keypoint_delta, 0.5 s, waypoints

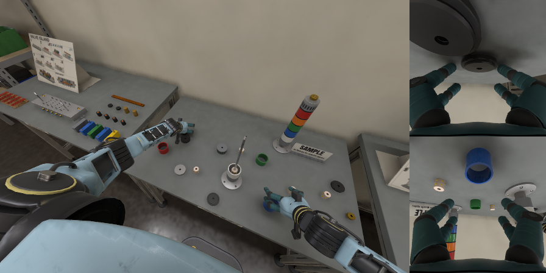R 284 597 199, -1 73 68, -100 0 -2, 80, tips 18 -48 131, 19 48 131, -19 48 131, -19 -48 131. L -121 687 631, 15 72 68, -98 1 21, 65, tips 18 39 121, 19 -43 125, -19 -38 120, -19 37 120. Base. Camera 709, 0 78 63, 100 0 0

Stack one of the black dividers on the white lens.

R499500500506499500497499500t500500500i500500500m500500500r500500500 L499502500505499498493501501t500499498i500505494m500500501r500501500 B500500500
